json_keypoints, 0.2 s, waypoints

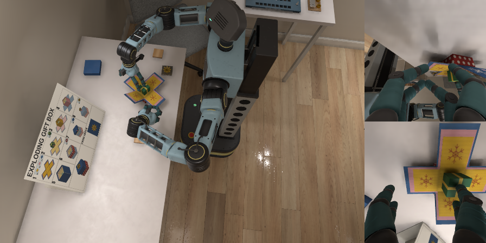R 485 82 890, 3 7 -100, -82 57 1, 112, tips 19 -67 131, 19 67 131, -19 66 131, -19 -66 131. L 343 238 881, -21 -68 -70, 95 -30 0, 36, tips 19 52 131, 19 -1 126, -19 -6 129, -19 6 129. Base. Camera 171 764 2118, 2 -37 -93, -99 -12 2
{"right": {"points": [481.0, 73.7, 1009.7, 538.8, 44.4, 889.2, 430.3, 119.0, 890.9], "thumb": [18.6, -66.6, 131.2], "index": [18.6, 66.6, 131.1], "middle": [-18.6, 65.7, 131.2], "ring": [-18.6, -66.5, 130.9]}, "left": {"points": [368.7, 320.2, 964.8, 369.8, 229.6, 881.2, 316.0, 246.6, 881.1], "thumb": [18.6, 51.7, 131.0], "index": [18.6, -0.9, 126.3], "middle": [-18.6, -6.1, 129.0], "ring": [-18.6, 6.4, 128.9]}, "base": [0.0, 0.0, 0.000]}

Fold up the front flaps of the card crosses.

{"right": {"points": [480.1, 74.2, 1008.3, 538.9, 44.5, 888.3, 430.4, 119.0, 888.9], "thumb": [18.6, -66.5, 131.2], "index": [18.6, 65.8, 131.0], "middle": [-18.6, 65.6, 131.5], "ring": [-18.6, -66.4, 130.9]}, "left": {"points": [356.1, 314.0, 941.1, 357.4, 223.5, 857.3, 303.4, 240.5, 857.3], "thumb": [18.6, 51.2, 131.6], "index": [18.6, -1.2, 126.5], "middle": [-18.6, -0.8, 126.8], "ring": [-18.6, 1.0, 126.7]}, "base": [-0.2, 0.2, 0.000]}
